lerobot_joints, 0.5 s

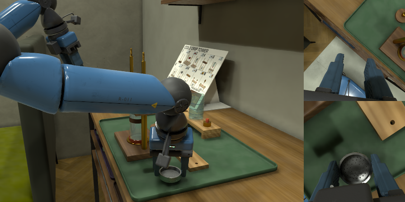R joints -9 27 52 18 -69 -63, 605 -65 33, 14 31 -94, 92 -39 0, 55. L joints 6 -8 134 -10 -104 -159, 422 289 238, 35 21 -91, 52 -86 0, 36. Torso joints 844. Base. Camera 372 -579 378, 32 90 -29, 94 -34 0
{"right_j1.pos": -9.3, "right_j2.pos": 26.9, "right_j3.pos": 51.8, "right_j4.pos": 17.9, "right_j5.pos": -68.6, "right_j6.pos": -62.8, "right_grip.pos": 58, "left_j1.pos": 5.7, "left_j2.pos": -7.8, "left_j3.pos": 134.0, "left_j4.pos": -10.4, "left_j5.pos": -104.2, "left_j6.pos": -159.1, "left_grip.pos": 38, "t1.pos": 844.3, "forward.pos": 0.0, "left.pos": 0.0, "turn_left.pos": 0.0}

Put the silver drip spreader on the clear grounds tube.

{"right_j1.pos": -10.9, "right_j2.pos": 27.9, "right_j3.pos": 64.1, "right_j4.pos": 17.1, "right_j5.pos": -81.6, "right_j6.pos": -60.2, "right_grip.pos": 48, "left_j1.pos": 5.8, "left_j2.pos": -7.7, "left_j3.pos": 133.9, "left_j4.pos": -10.3, "left_j5.pos": -104.1, "left_j6.pos": -159.1, "left_grip.pos": 38, "t1.pos": 844.4, "forward.pos": 0.1, "left.pos": 0.0, "turn_left.pos": 0.0}
